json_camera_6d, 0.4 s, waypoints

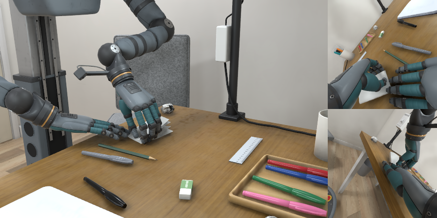R -191 113 916, 28 89 36, 92 -36 15, 30, tips 55 104 74, 27 144 97, 5 154 101, -18 145 97, -40 123 85. L -69 65 894, 9 94 32, -65 -19 74, 24, tips 17 -45 122, 22 -84 125, 5 -84 126, -12 -85 122, -28 -87 110. Camera 1085, -2 -95 -30
{"right": {"position": [-0.191, 0.113, 0.916], "rotation": [-0.262, -0.287, 0.922, 0.922, -0.356, 0.151], "gripper": 0.030, "thumb": [0.055, 0.104, 0.074], "index": [0.027, 0.144, 0.097], "middle": [0.005, 0.154, 0.101], "ring": [-0.018, 0.145, 0.097], "little": [-0.040, 0.123, 0.085]}, "left": {"position": [-0.069, 0.065, 0.894], "rotation": [-0.758, 0.275, -0.591, -0.646, -0.192, 0.739], "gripper": 0.024, "thumb": [0.017, -0.045, 0.122], "index": [0.022, -0.084, 0.125], "middle": [0.005, -0.084, 0.126], "ring": [-0.012, -0.085, 0.122], "little": [-0.028, -0.087, 0.110]}}

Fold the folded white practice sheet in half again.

{"right": {"position": [-0.192, 0.121, 0.917], "rotation": [-0.261, -0.289, 0.921, 0.927, -0.339, 0.157], "gripper": 0.027, "thumb": [0.056, 0.104, 0.074], "index": [0.027, 0.143, 0.097], "middle": [0.003, 0.147, 0.109], "ring": [-0.018, 0.145, 0.097], "little": [-0.040, 0.123, 0.085]}, "left": {"position": [-0.069, 0.068, 0.896], "rotation": [-0.758, 0.278, -0.591, -0.647, -0.202, 0.735], "gripper": 0.023, "thumb": [0.018, -0.046, 0.122], "index": [0.022, -0.083, 0.125], "middle": [0.005, -0.084, 0.126], "ring": [-0.012, -0.084, 0.122], "little": [-0.028, -0.087, 0.110]}}
